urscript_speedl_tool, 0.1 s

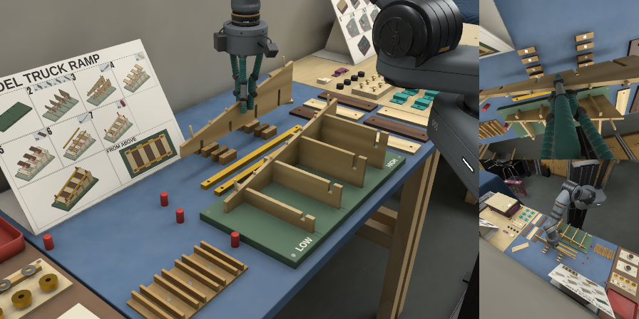R 13 469 1079, -1 100 0, 16 0 99, 15. Base. Camera 572, 0 50 87, 100 0 0

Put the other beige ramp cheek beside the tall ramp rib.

speedl(in_tool([-0.026, -0.017, -0.216, 0.00, 0.00, 0.00]), a=5)
rq_move(255)
set_base([0.000, 0.000, 0.00])
